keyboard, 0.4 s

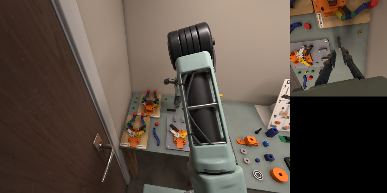R 194 662 560, 0 100 0, -1 0 100, 23. Base. Camera 1536, 0 73 69, 100 0 0

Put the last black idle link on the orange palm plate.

> d1 f38 w4 e5
